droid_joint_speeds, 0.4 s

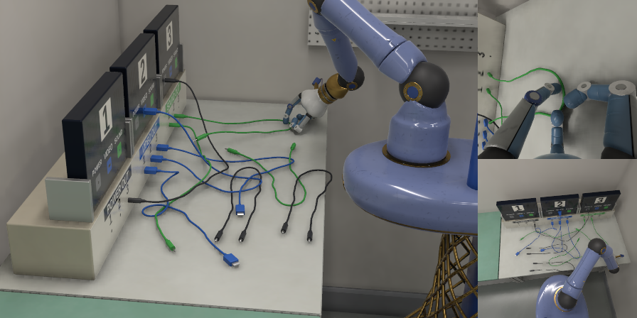R joints 34 57 -38 119 125 63 36, 385 -421 810, 70 -26 -67, -63 24 -74, 10, tips 0 -1 147, 17 9 109, -16 9 108. Torso joints 522. Base. Camera 301 1646 1645, 10 -90 -42, -99 -12 1

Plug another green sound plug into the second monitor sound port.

[0.18, 0.06, -0.04, -0.13, -0.16, 0.08, 0.04, 0.92, 0.000, 0.005, -0.003, 0.000, 0.000, 0.000, 0.000, 0.000, 0.000, 0.000, 0.000, 0.000, 0.000]
